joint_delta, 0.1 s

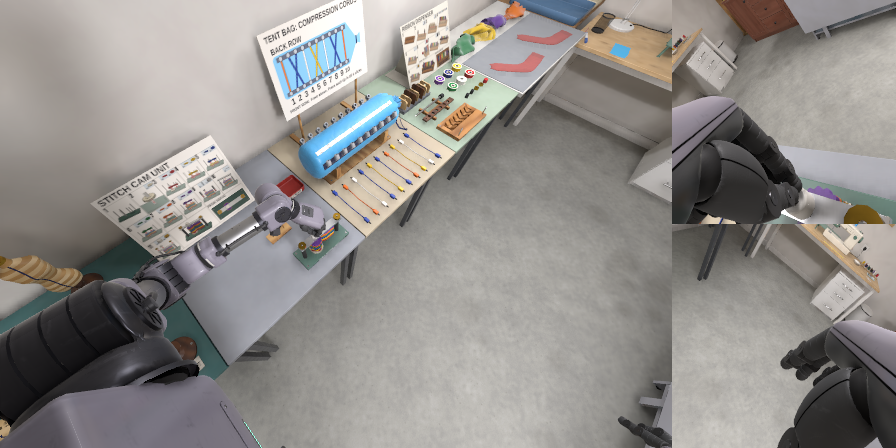R joints -8 59 125 41 -69 32, 455 -425 328, 0 0 -100, 100 0 0, 96, tips 15 -12 123, 26 105 124, 5 106 125, -16 106 122, -40 102 103. L joints -8 35 106 57 -64 -41, 417 363 143, 2 1 -100, -71 71 -1, 0, tips 15 -46 123, 21 -52 125, 5 -48 123, -12 -43 56, -28 -40 51. Torso joints 802. Base. Head 45 62. Camera 205 46 916, 33 33 -88, 71 -71 0

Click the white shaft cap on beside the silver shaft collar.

R498506501502503504500 L500492487495503489500t504474486i499516493m500511494r500500500l500500500 T499 B500500500 E501499
